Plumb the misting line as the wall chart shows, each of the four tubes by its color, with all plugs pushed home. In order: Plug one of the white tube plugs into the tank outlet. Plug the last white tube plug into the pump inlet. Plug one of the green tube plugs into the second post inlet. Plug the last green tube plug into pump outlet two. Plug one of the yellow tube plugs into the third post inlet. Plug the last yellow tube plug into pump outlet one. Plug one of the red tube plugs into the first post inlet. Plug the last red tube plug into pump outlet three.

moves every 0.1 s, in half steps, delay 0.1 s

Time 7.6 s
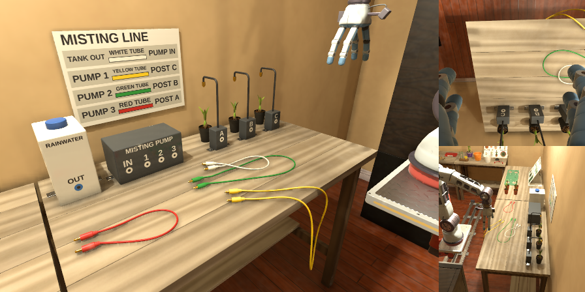C525 R601526463500600500422500438126t518426647i518574647m482574647r482426647e647436385

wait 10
B500504500
B500516500
B500531500
B500546500
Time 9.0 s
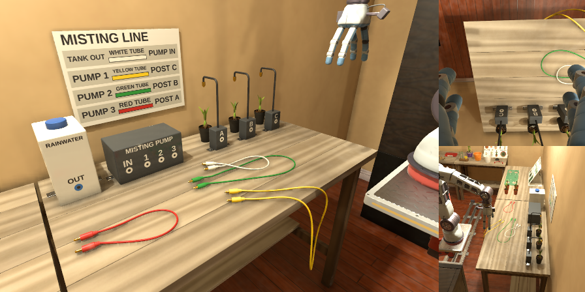C525 R598526461500600500422500438126t518426647i518574647m482574647r482426647e646436384

B500556500
B500562500
B500561499
B500556499
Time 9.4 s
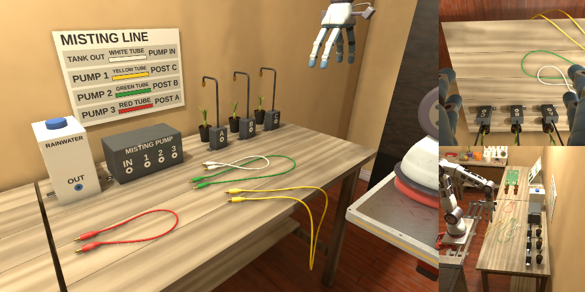C525 R580526446500600500422500438126t518426647i518574647m482574647r482426647e629436371

B500547500
B500534500
B500518500
hold
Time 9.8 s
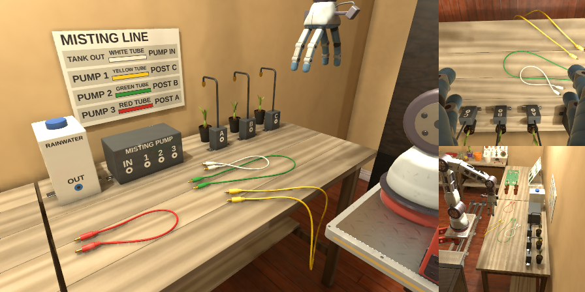C525 R566526435500600500422500438126t518426647i518574647m482574647r482426647e613436358

hold
hold
hold
hold
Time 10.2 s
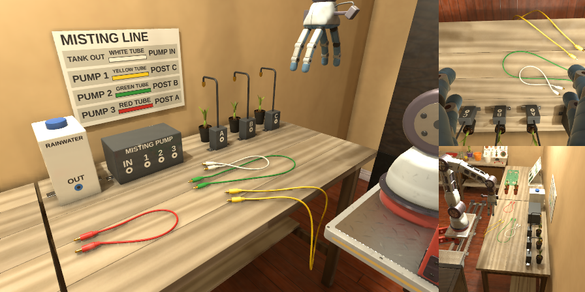C525 R566526435500600500422500438126t518426647i518574647m482574647r482426647e612436357

R483516505500496500500t500502500i500498500m500498500r500502500
R461536509498490502500t500505500i500495500m500495500r500505500
R434562515497480505500t500509500i500492500m500492500r500508500
R418576518495472507500t500510500i500490500m500490500r500510500
R407588524495468507500t500510500i500490500m500490500r500510500
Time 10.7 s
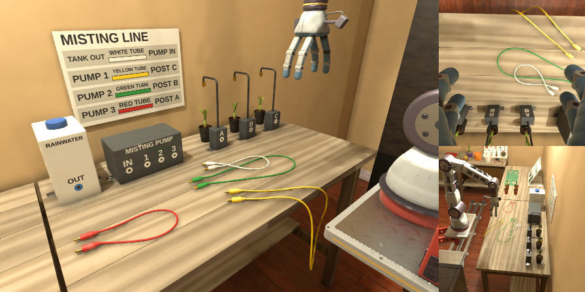C525 R559532437499600499426498432121t518432647i518568647m482568647r482432647e608435364

R405590526493466507500t500507500i500489500m500489500r500511500
R403592525493464507500t500505500i500489500m500489500r500511500
R404594520494464509500t500505500i500489500m500489500r500511500
R402594519494464509500t500506500i500489500m500489500r500511500
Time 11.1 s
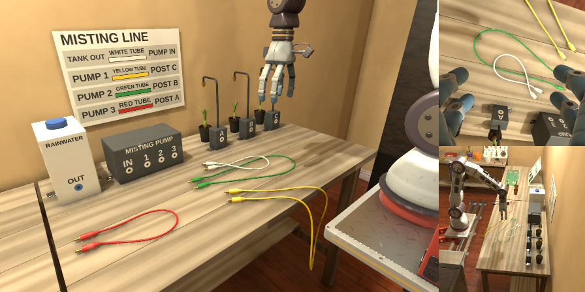C525 R539551442496600493445492417097t518442647i518555647m482555647r482445647e593438383

R402594521493464507500t500507499i500489495m500489495r500511495
R399592523491464506500t500508500i500489491m500489491r500511491
R399592523491464506500t500509499i500490487m500490487r500511487
R399596523491464506500t500509495i500490488m500490488r500510488
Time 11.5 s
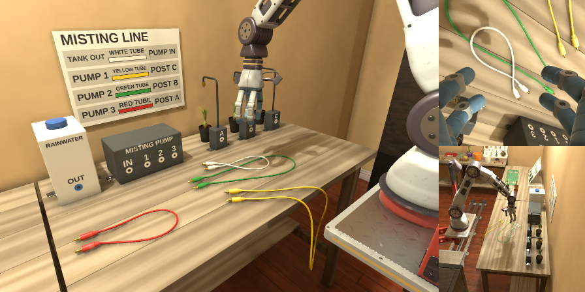C525 R519570445494599486468485406073t518451646i518540643m482540643r482460643e573448401

R404596522493466505500t500509491i500490492m500490492r500510492
R417598522493468503500t500509488i500490496m500490496r500510496
R434592517493472503500t500509489i500490499m500490499r500510499
R459576510494480503500t500509493i500495500m500495500r500505500
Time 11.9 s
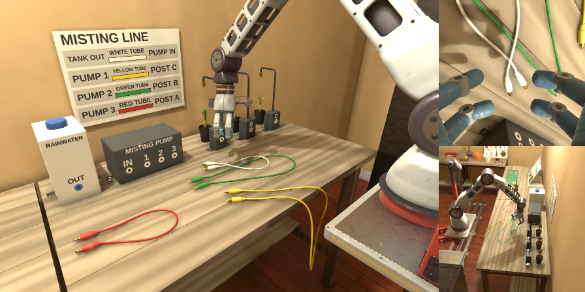C525 R500589450496598479492478403048t518463638i518528631m482528631r482473631e554466415

R482554503498490502500t500508497i500495500m500495500r500505500
R496528501t500507499i500496500m500496500r500504500
R498510500500500502500t500506500r500503500
R500500500t500506500
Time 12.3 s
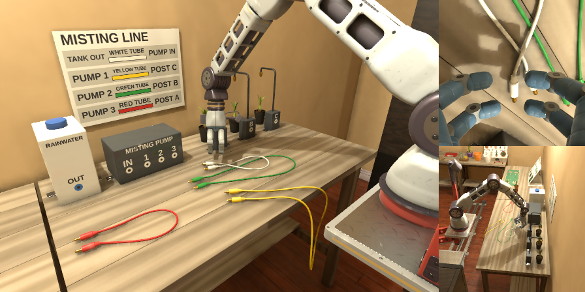C525 R495601451498597476501476403031t518474631i518520631m482520631r482480631e547476420

Rt500505500
Rt500501499i500497499m500497499r500503499
Rt500505497i500491496m500491496r500509496
Rt500500499i500499500m500499500r500501500
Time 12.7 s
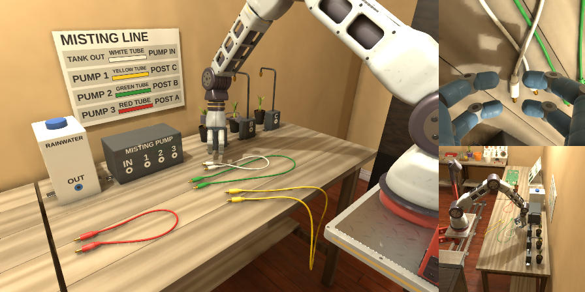C525 R495601451497597476501476403022t518480631i518518630m482518630r482482630e547475420

Rt500501501i500503501m500503501r500497501
Rr500495502
hold
hold
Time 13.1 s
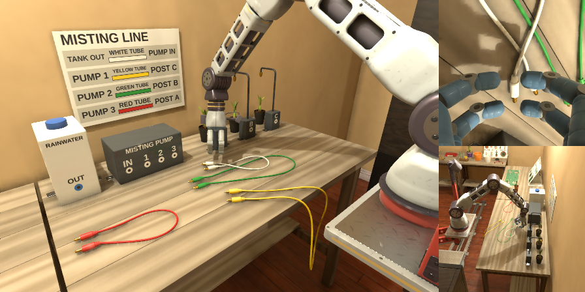C525 R495601451497597476501476403020t518481630i518517630m482517630r482482630e547475420

R503510495
R504522491
R502534489
R500538490
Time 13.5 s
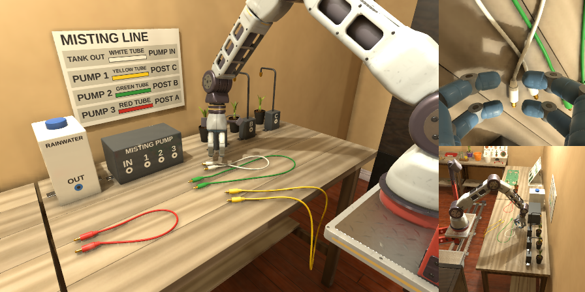C525 R495604450497597476501476403021t518481631i518518630m482518630r482482630e547476420

R499534492
R499524492
R499512496
hold
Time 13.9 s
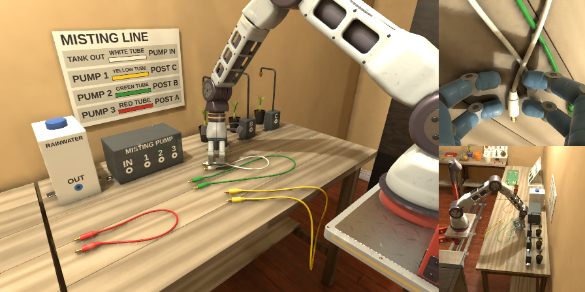C525 R495611448497597476501476403021t518481631i518519630m482519630r482482630e544479421

hold
R500500500
R500500500500498500500t500503500i500499500m500499500r500501500
R501500504t500503499i500498499m500498499r500502499
R501500506t500507497i500491496m500491496r500509496
R500500510504500499500t500501500i500498500m500498500r500502500
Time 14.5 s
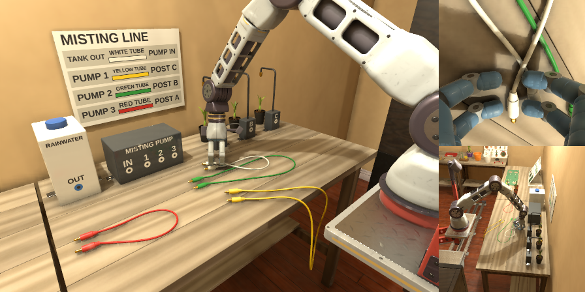C525 R495611448497597476502476403018t518483631i518518630m482518630r482482630e544480421

R498502511510500500500t500503498i500495498m500495498r500505498
R500502508515500501500t500497501i500503502m500503502r500497502
R501502504516500501500t500498501i500502502m500502502
R500502502r500497502
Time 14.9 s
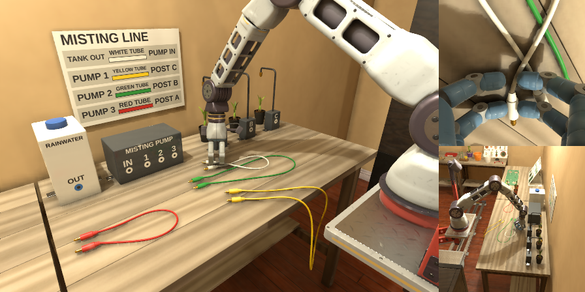C525 R495611450497598481502481402011t518486629i518513628m482513628r482487628e544479421

hold
Ri500501501
hold
hold
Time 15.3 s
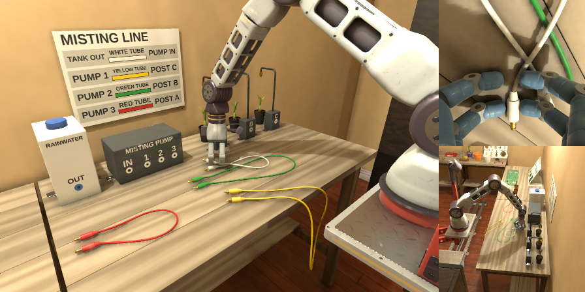C525 R495611451497599486502486401015t518484630i518515630m482515631r482484630e544478419

Ri500501500
R500500500502502502500t500499500i500503500m500502500r500498500
R502500498510506512500t500497500i500505500m500503500r500497500
R501498494517510525500
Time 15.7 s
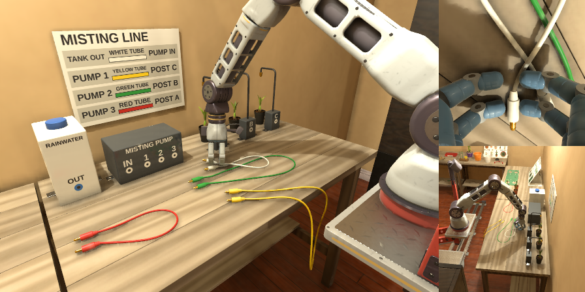C525 R495611451496599486502486401016t518484630i518516630m482516631r482484630e544478419

R503496493520510531500i500504501
R503498495517508525500
R502498500511506514500
R500500500i500504502
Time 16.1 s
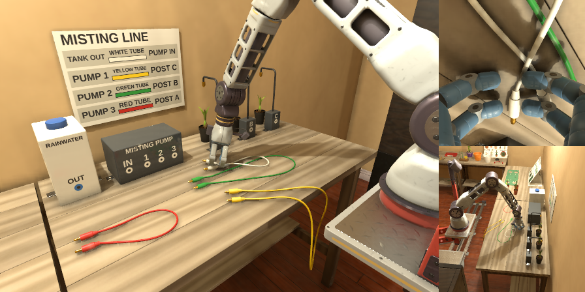C525 R495611450478598499497498400021t518481630i518518629m482518631r482482630e548471416

Ri500504503
hold
hold
Ri500503503
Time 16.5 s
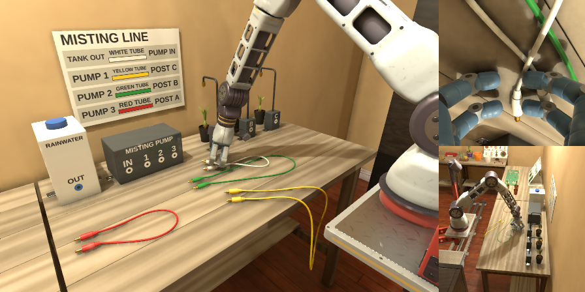C525 R495610450476597501496500400022t518481630i518519630m482518631r482481630e549470416

hold
hold
Ri500504503
R500500500
R500480498493502495500
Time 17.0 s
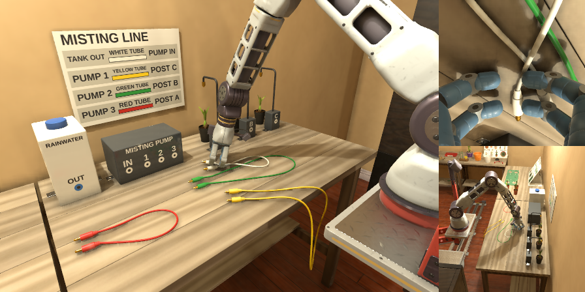C525 R495610450476597501496500400021t518481630i518518630m482518631r482481630e549470416

R500456498484506489500i500504503
R498436500470512479500i500501501
R498436502462516473500i500498498
R500474502469512477500i500497498
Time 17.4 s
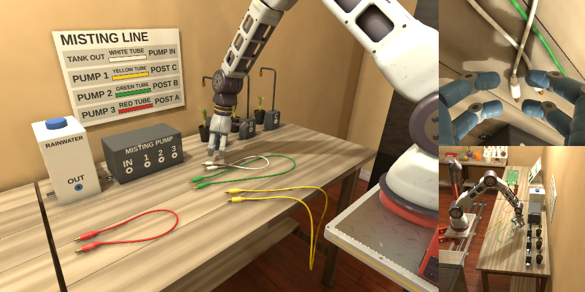C525 R495601450486598488489486402025t518481630i518522633m482518631r482481630e551469415

R502516500482506489500
R502530500
hold
R500502500
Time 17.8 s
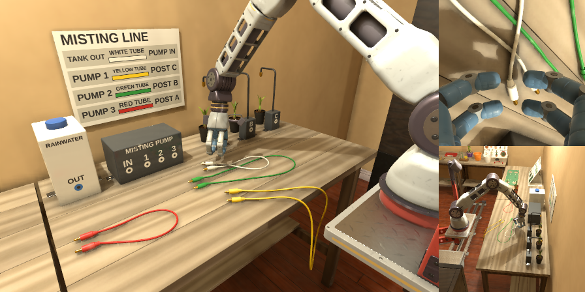C525 R495602449492597477484476404022t518481630i518519631m482518631r482481630e549473419

hold
hold
hold
hold
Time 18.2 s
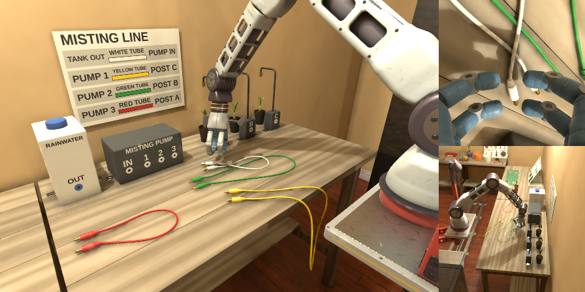C525 R495602449492597477484476404022t518481630i518519631m482518631r482481630e549473419

hold
hold
hold
hold
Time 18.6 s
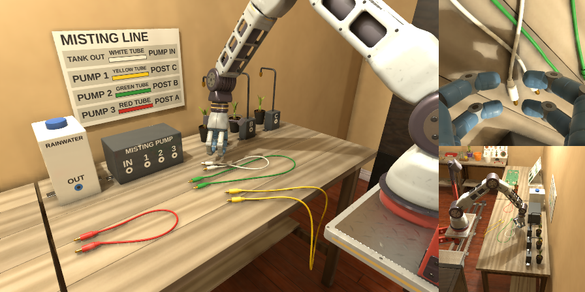C525 R495602449492597477484476404022t518481630i518519631m482518631r482481630e549473419

R498510500502492500500
R496520499504482499500
R493532495504474499500
R495536495504474499500
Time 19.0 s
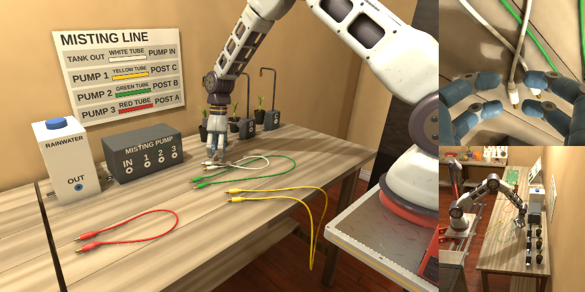C525 R495605449494597478492477403022t518481630i518519631m482518631r482481630e547475419

R499536494504482499500
R501524496
R499514496
hold
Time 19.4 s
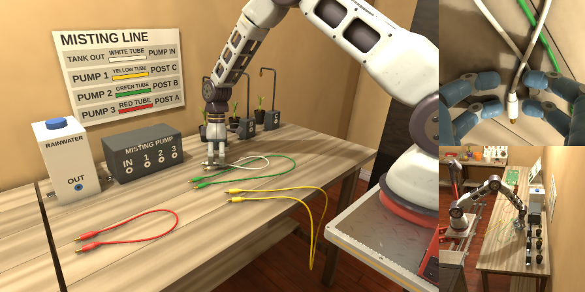C525 R495611448497598479502479402022t518481630i518519631m482518631r482481630e544479420

R500500500
hold
Rt500500501
Rt500501501i500498500m500498500r500502500
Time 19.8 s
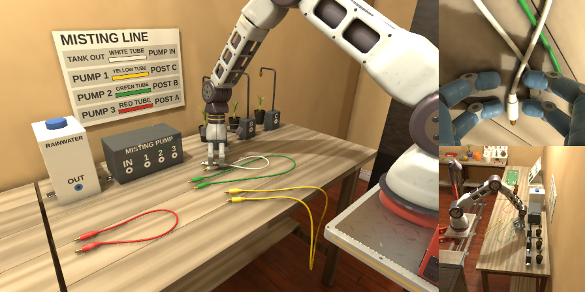C525 R495611448497598479502480402022t518481630i518519631m482518631r482481630e544479420

Rt500504500i500494499m500495500r500505500
Rt500505500m500495500
Ri500495500m500495500r500505500
Rt500503500i500495500m500495500r500505500
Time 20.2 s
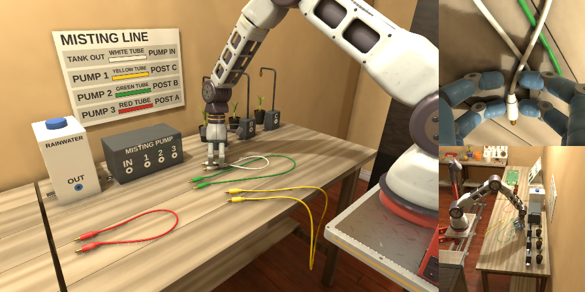C525 R495611448497598479502479402013t518485630i518514630m482514631r482486630e544479420

Rt500503500i500495500m500495500r500505500
Rt500503500i500495500m500500499r500499500
Rt500504500i500495500m500500499r500499499
Rt500504500i500495500
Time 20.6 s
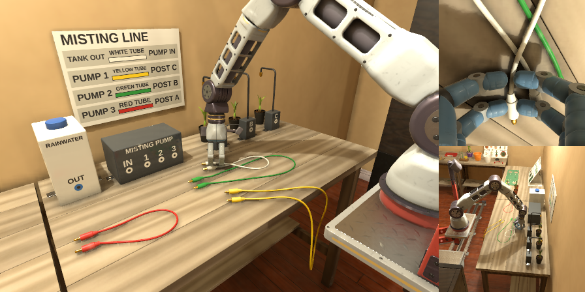C525 R495611448497598479502479402004t518489631i518509631m482512631r482487631e544479420

Rt500504500i500495500
Rt500504500i500494500
Rt500505499i500494499
Rt500501499i500497498m500499500r500501500
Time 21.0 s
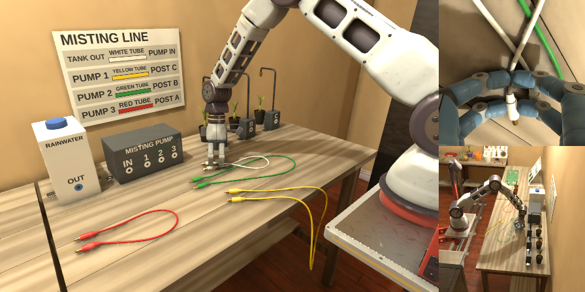C525 R495611448497598479502479402000t518491632i518507633m482513631r482486630e544479420

Rt500505496i500492494m500494497r500506498
Rm500493497
Rr500506497
Rt500506496i500491495m500493497r500507497
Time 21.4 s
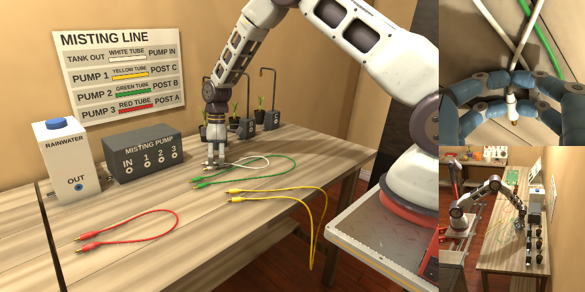C525 R495611448497598479502479402000t518491632i518507632m482512630r482487631e544479420

Ri500490494m500492496r500508496
Ri500489494r500509496
Rt500507495i500488493m500491495r500509495
Rt500508494i500488492m500490494r500510494
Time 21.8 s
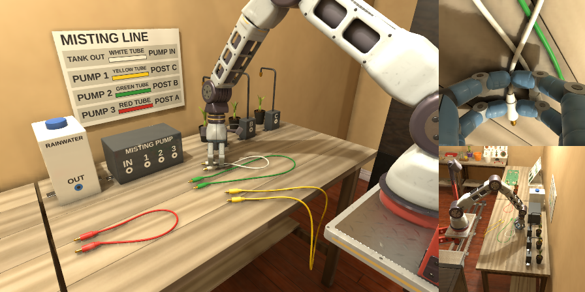C525 R495611448497598479502479402000t518491632i518506632m482511631r482487631e544479420

Ri500487491m500489494r500511494
Rt500509494i500486491r500512494
Rm500488493r500513493
Ri500485490m500487493
R500498500t500510493i500484489m500486492r500514492
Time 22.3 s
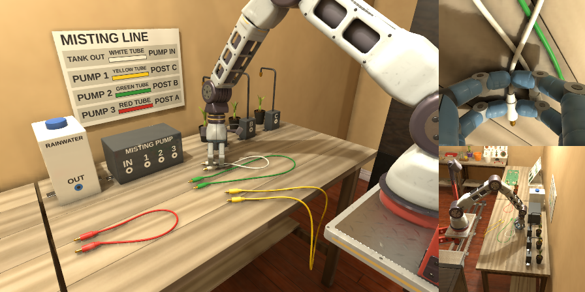C525 R495611448497598479502479402000t518492632i518506632m482511630r482487630e544479420

R498494500t500511492i500483488m500486491r500515491
R498478500i500482488m500485491r500516491
R496460499498502500500t500512491i500482487m500484490r500516490
R485434487496510499500i500481487r500517490
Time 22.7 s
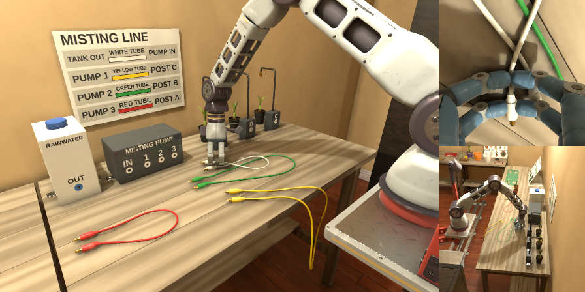C525 R494609448497598479502479402000t518492632i518506632m482511630r482487630e544478420

R468422471492518500500t500513491i500480486m500483489r500518489
R441434446488524500500i500480485m500482488
R419462430484528501500t500514490i500479485m500481488r500519488
R407484418484530503500i500478484m500481487r500520487
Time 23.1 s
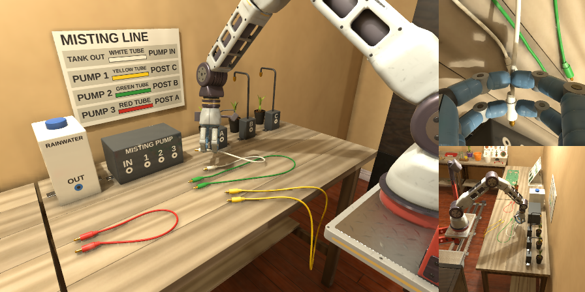C525 R488596442494597475491475404000t518492632i518506632m482511630r482487630e546472414

R407494418485530505500t500515489i500478483m500480486
R405498416485530505500i500477483m500479486r500522486
R403496417485530505500t500515488i500476481m500479485r500522485
R402496415485530507500t500516488m500478485r500523485
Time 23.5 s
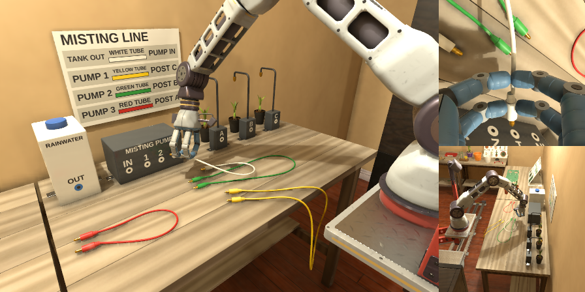C525 R468593425486593467472464411000t518492631i518506632m482511630r482487630e539474407

R402500415485532509500t500516487i500475480m500477484r500524484
R405502416485532509500t500517487m500477483r500524483
R403500417487530509500i500474478m500476482r500525482
R403502419487530509500t500518486i500473478
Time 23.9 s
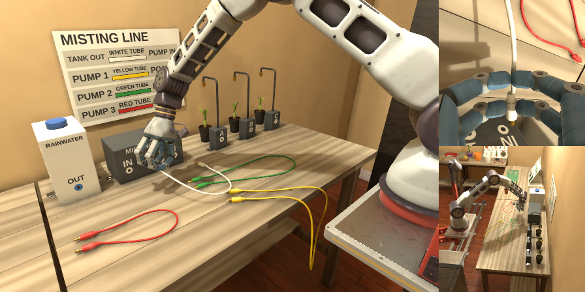C525 R448593408474589462455454423000t518492631i518506632m482511631r482487631e531478400

R401500419488532510500i500473477m500475481r500526481
R400504423488532512500t500518485i500472476m500474480r500527480
R401510429490530512500t500519485
R406532457492526512500t500519484i500471475m500473479r500528479
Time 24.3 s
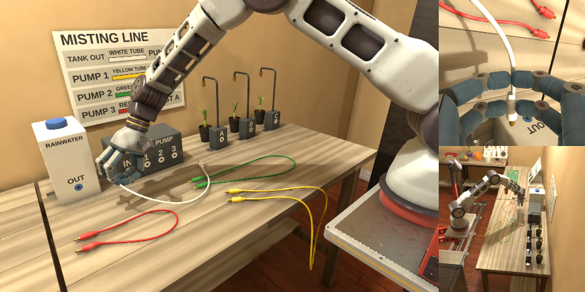C525 R427593391461584462443445438000t518492631i518506632m482511630r482487631e524483391

R418550485492522510500t500520484i500470474m500473478r500528478
R443554509495514507500t500520483i500470473m500472477r500529477
R467540519
R487520517500502502500t500521482i500469471m500471476r500530476
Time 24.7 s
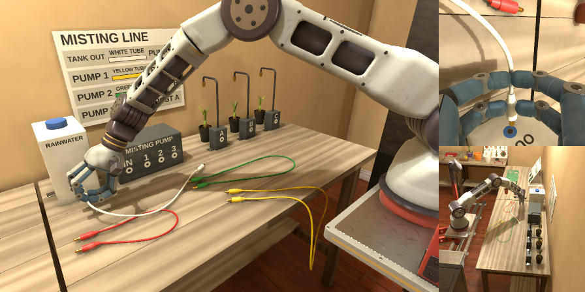C525 R411601386451579464438439450000t518493631i518506632m482511630r482487630e516496388

R496508509
hold
hold
hold
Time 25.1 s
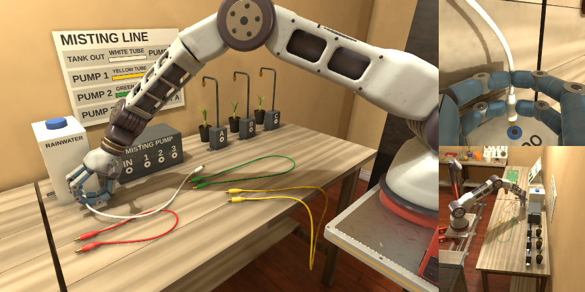C525 R409603388450579464438439451000t518493631i518506632m482511630r482487630e514499390

hold
hold
hold
hold
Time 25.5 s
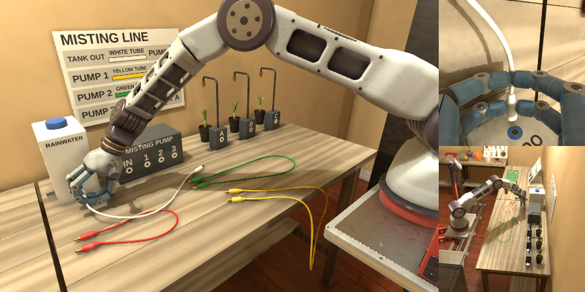C525 R409603388450579464438439451000t518493631i518506632m482511630r482487630e514499390

hold
hold
R493498505
R488494510
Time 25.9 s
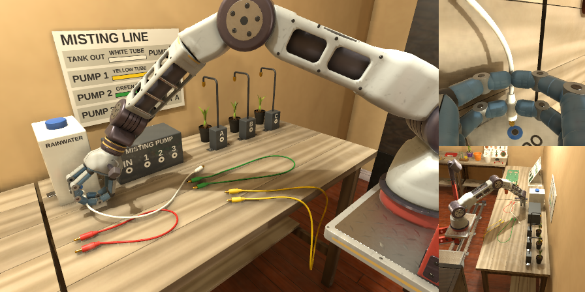C525 R409603388450579464438439451000t518493631i518506632m482511630r482487630e514499390

R486494513
R486496513
R490500510
R491500508
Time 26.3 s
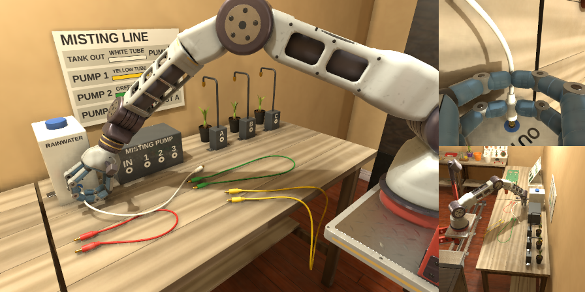C525 R406602390450579464438439451000t518493631i518506632m482511630r482487630e514501391

hold
hold
hold
hold
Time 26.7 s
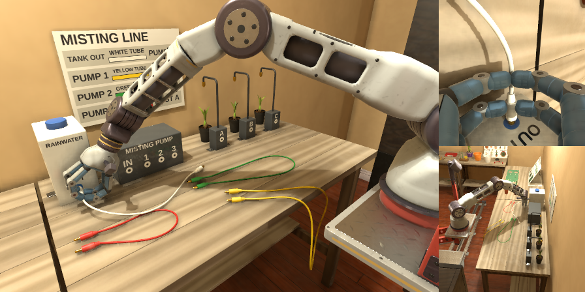C525 R405602391450579464438439451000t518493631i518506632m482511630r482487630e513502391

R494498509
R489498516
R485498519
R484496521
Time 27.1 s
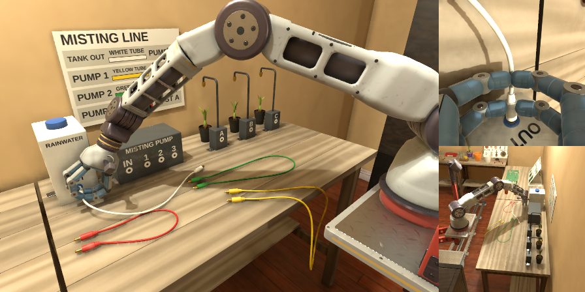C525 R405602392450579464438439451000t518493631i518506632m482511630r482487630e513503392

R485496519
Rm500471476
R494498509
R497498507
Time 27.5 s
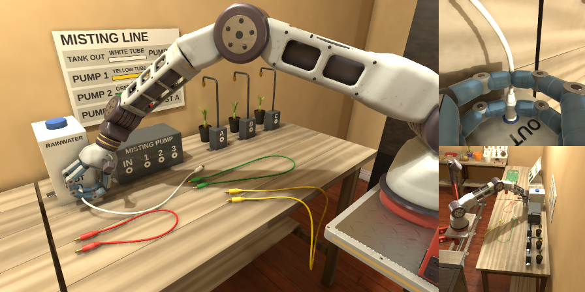C525 R404602393451579464438439451000t518493631i518506632m482510630r482486631e513505392

hold
R497498507r500531475
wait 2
R500498502
R504498499
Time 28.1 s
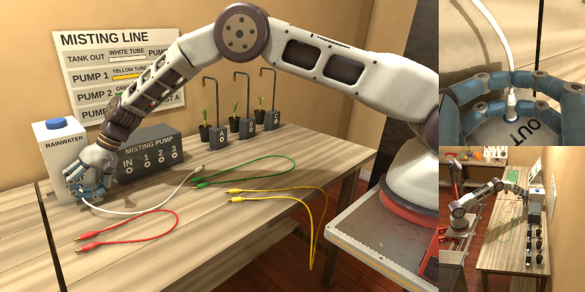C525 R404602393450579464438439451000t518493631i518506632m482510630r482486631e513504392

hold
R504498499
Ri500468471
hold
R500500500
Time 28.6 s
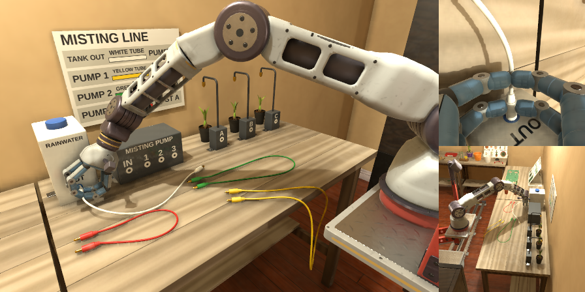C525 R404602393450579464438439451000t518493631i518506632m482511631r482487631e513504392

hold
hold
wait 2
R502498498t500516486i500475478m500476481r500526481
R503498495t500503494i500492491m500491493r500511492
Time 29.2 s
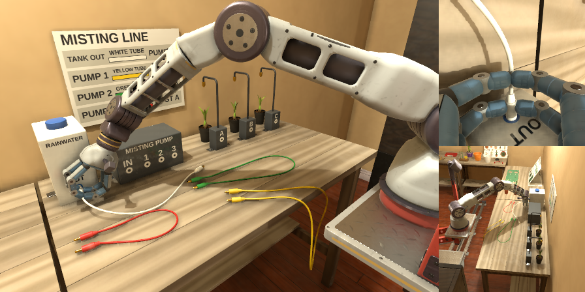C525 R404602393450579464438439451000t518493631i518506632m482511631r482487631e513504392

Rt500490499i500510498m500506499r500497499
Rt500488500i500514499m500510500r500493499
Rt500487501i500516501m500511501r500492500
Rt500494501i500509501m500507501
